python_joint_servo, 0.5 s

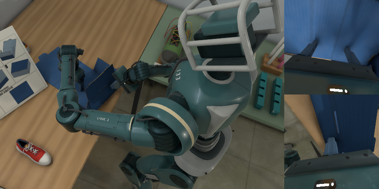R joints 29 4 -61 117 3 -105 -30, 382 48 862, 53 15 -83, 84 5 54, 0. L joints 68 24 -77 70 70 -87 -42, 546 137 815, 0 0 -100, -100 -5 0, 88. Torso joints 374. Base. Camera -32 585 1838, 25 -50 -83, -78 -61 13
right.servo_j([0.500, 0.068, -1.072, 2.050, 0.049, -1.828, -0.532])
right.gripper.move(0.000)
left.servo_j([1.186, 0.411, -1.335, 1.225, 1.216, -1.522, -0.736])
left.gripper.move(0.088)
torso.move(0.374)
base.move(0.000, 0.000, 0.000)

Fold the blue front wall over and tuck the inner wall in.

right.servo_j([0.428, 0.225, -1.260, 2.180, -0.250, -1.582, -0.442])
left.servo_j([1.168, 0.406, -1.346, 1.210, 1.204, -1.498, -0.737])
